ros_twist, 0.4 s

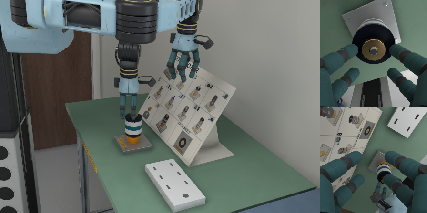R 479 -91 300, 0 0 -100, -66 -75 0, 28, tips 19 -22 131, 19 22 131, -19 22 131, -19 -21 131. L 310 -18 132, 0 0 -100, -3 -100 0, 39, tips 19 28 131, 19 -28 131, -19 -28 131, -19 28 131. Base. Camera 307 -1137 677, 9 90 -42, 100 -8 5

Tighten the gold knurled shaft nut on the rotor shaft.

right_twist: {linear: {x: 0.000, y: 0.000, z: 0.000}, angular: {x: 0.00, y: 0.00, z: 0.00}}
right_gripper: {position: 0.028}
right_thumb: {thumb_x: 0.000, thumb_y: 0.000, thumb_z: 0.000}
right_index: {index_x: 0.000, index_y: 0.000, index_z: 0.000}
right_middle: {middle_x: 0.000, middle_y: 0.000, middle_z: 0.000}
right_ring: {ring_x: 0.000, ring_y: 0.000, ring_z: 0.000}
left_twist: {linear: {x: 0.003, y: -0.001, z: -0.001}, angular: {x: 0.00, y: 0.00, z: 0.19}}
left_gripper: {position: 0.026}
left_thumb: {thumb_x: 0.000, thumb_y: -0.026, thumb_z: 0.000}
left_index: {index_x: 0.000, index_y: 0.023, index_z: 0.000}
left_middle: {middle_x: 0.000, middle_y: 0.022, middle_z: 0.000}
left_ring: {ring_x: 0.000, ring_y: -0.022, ring_z: -0.001}
cmd_vel: {linear: {x: 0.000, y: 0.000}, angular: {z: 0.000}}
